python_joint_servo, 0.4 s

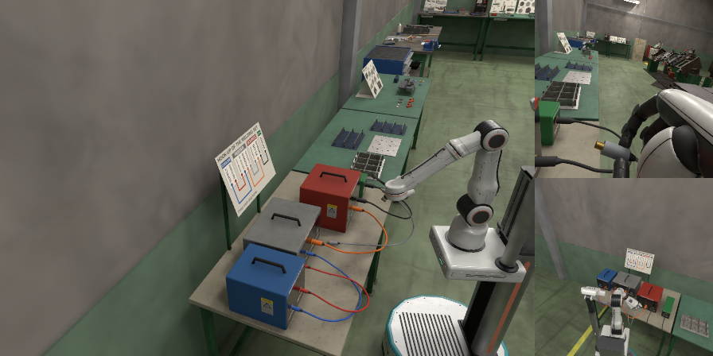R joints -5 -2 134 -82 101 138, 386 -192 224, 17 -47 -86, -67 -70 25, 3, tips 25 48 154, 30 82 156, 9 64 89, -14 61 79, -31 60 72. Torso joints 559. Base. Camera 798 1454 1318, 10 -85 -52, -99 -10 -3
arm.servo_j([-0.094, -0.034, 2.341, -1.427, 1.756, 2.400])
arm.gripper.move(0.003)
arm.move_thumb(0.025, 0.048, 0.154)
arm.move_index(0.030, 0.082, 0.156)
arm.move_middle(0.009, 0.064, 0.089)
arm.move_ring(-0.014, 0.061, 0.079)
arm.move_little(-0.031, 0.060, 0.072)
torso.move(0.559)
base.move(0.000, 0.000, 0.000)

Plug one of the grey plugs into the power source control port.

arm.servo_j([-0.029, 0.068, 2.336, -1.339, 1.569, 2.370])
arm.gripper.move(0.000)
arm.move_thumb(0.030, 0.068, 0.145)
arm.move_index(0.029, 0.063, 0.144)
arm.move_little(-0.030, 0.059, 0.072)
